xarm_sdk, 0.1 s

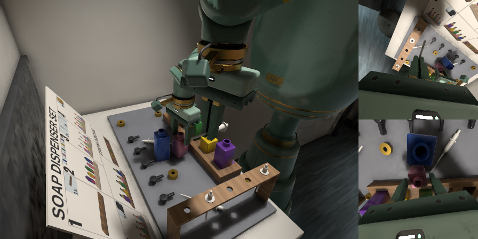R 411 -87 85, 0 0 -100, 17 -98 0, 56. L 489 141 282, 0 1 -100, 34 -94 -1, 3. Base. Camera 687 368 493, -42 -73 -54, -88 48 4
right.set_servo_cartesian([410.6, -87.4, 85.3, 179.9, 0.0, 10.0])
right.set_gripper_position(433)
left.set_servo_cartesian([488.8, 140.9, 281.7, -179.6, -0.1, 20.0])
left.set_gripper_position(23)
base.move(0.0, 0.0, 0.0)

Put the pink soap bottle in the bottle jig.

right.set_servo_cartesian([411.2, -87.2, 72.8, 179.9, -0.2, 10.0])
left.set_gripper_position(3)
base.move(0.2, 0.2, 0.0)
